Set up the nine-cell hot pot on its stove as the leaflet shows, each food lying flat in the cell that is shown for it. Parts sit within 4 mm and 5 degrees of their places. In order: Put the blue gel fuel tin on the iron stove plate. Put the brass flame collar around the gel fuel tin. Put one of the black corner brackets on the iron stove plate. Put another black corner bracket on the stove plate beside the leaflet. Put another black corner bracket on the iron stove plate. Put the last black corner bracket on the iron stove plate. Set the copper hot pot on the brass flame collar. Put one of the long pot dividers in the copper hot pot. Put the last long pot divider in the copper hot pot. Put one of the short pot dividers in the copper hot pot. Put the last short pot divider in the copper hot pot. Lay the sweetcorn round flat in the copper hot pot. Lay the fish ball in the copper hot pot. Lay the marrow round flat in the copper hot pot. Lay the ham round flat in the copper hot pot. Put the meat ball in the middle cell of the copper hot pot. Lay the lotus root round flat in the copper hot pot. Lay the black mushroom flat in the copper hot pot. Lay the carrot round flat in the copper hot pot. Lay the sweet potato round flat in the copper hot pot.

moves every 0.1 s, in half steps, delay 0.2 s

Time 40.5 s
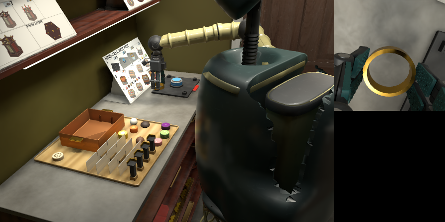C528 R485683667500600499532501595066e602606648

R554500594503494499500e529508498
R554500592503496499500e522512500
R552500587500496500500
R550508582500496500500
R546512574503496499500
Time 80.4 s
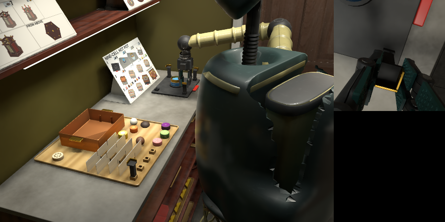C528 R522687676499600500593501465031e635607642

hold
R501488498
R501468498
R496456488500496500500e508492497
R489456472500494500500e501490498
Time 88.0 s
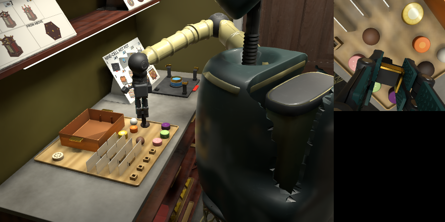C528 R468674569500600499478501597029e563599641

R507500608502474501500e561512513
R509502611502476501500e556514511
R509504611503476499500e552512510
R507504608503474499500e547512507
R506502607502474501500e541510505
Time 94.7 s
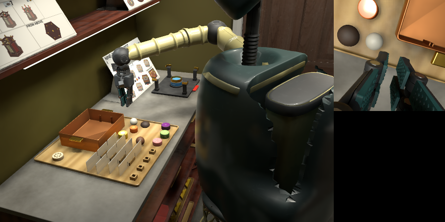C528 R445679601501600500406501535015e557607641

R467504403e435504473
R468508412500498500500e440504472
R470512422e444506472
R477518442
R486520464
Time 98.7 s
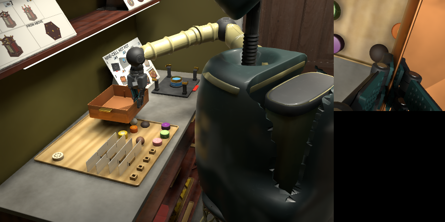C528 R464675593498600501406498534003e570604644

R575482568
R576482570e608504503
R575482572e605514500
R571484572
R565480577
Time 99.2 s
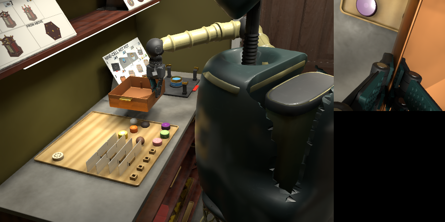C528 R485672612498600501406498534003e598604647

R561480581503502503500e590508490
R558480583e582516489
R556482588501502503500
R551482589500502504500
R548484592
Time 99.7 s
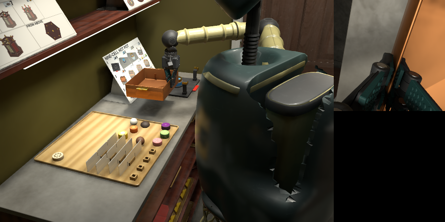C528 R503668635499600500406499534003e622607645

R544486590503502503500e547508488
R540484591501502503500e538512491
R537486592e533510491
R539488592503502503500e529506492
R539484592501502503500e522504493
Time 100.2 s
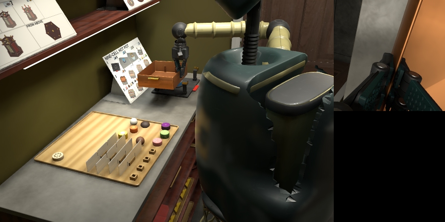C528 R516666660500600497406501535003e634608643

R538480594
R537482592503500503500
R535486587503500503500
R530492576e507508498
R528498567502502505500
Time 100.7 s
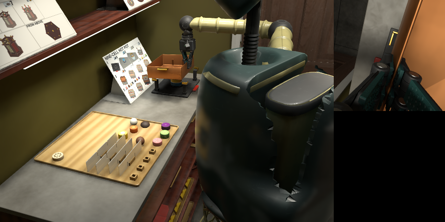C528 R527663687502600495406504535003e637608642

R521508547
R511514526
R505508508
hold
R497490497
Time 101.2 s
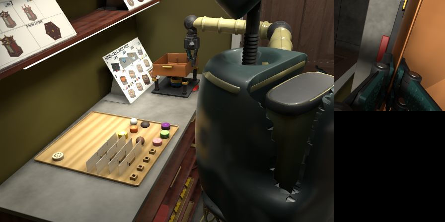C528 R534667701502600495407504536003e636610642

hold
R497492497503500508500
hold
R499496497
R499506497
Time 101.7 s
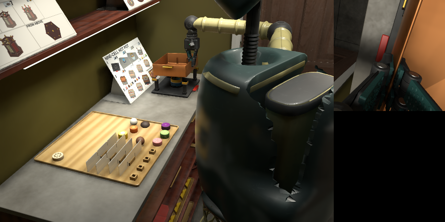C528 R534667701501600496407503535003e637610642

R499512497
R501510498
R499504502
R500498504
R500496504504500506500
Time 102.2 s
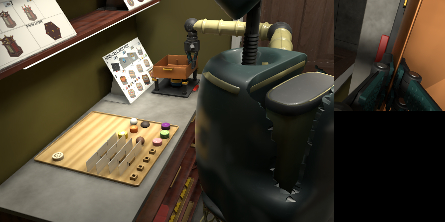C528 R534671701501600496407503535003e637611642

R499496502507500505500
R497496497
R490494492
R488498491503498508500
R494502493505500510500
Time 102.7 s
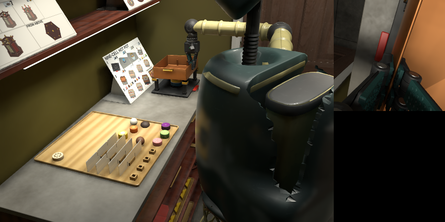C528 R534672702501600498407502535003e637611642

R501502498
R503498503503500508500
R503498503
R502498501503500508500
R501500496505500508500e511512500
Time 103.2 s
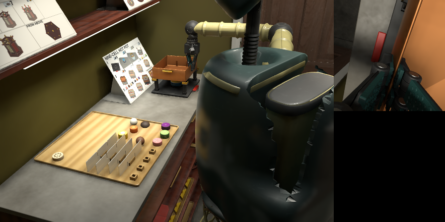C528 R533674702499600499406499535003e638612642

R501502492508500507500
R501504492
R500500494503500508500
R500496496
R499496497
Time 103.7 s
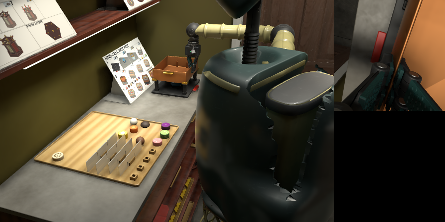C528 R534676701497600501406497535003e640614641

hold
hold
R499502497500500500514
R499502497500500500510
hold
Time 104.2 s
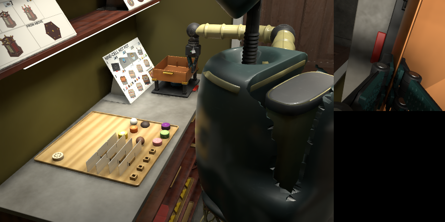C528 R534676701497600501406497535009e640614641

hold
R501494498
R498476499
R499456497
R497436492
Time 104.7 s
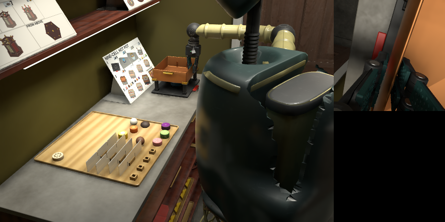C528 R534676701497600502406496535016e641614641

R491426484e499480497
R476436463e494484500
R460454442e489486502
R448478424e483488504
R442498413e478494507
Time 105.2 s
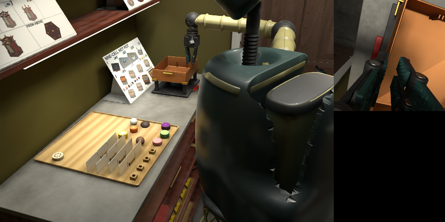C528 R530660695496600502406496535016e640609641

R441508408e476498508
R442510407e471496508
R443512405498500499500e467492509
R444514405498502499510e460494510
R442514407e455494510
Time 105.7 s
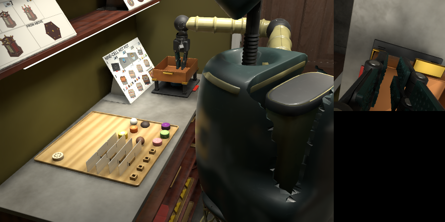C528 R515660671497600502406496535016e634607642

R441512408498500499500e451496511
R442512407e444494511
R443512403e443496510
R444512405e439494508
R443512409498500499500e437492508
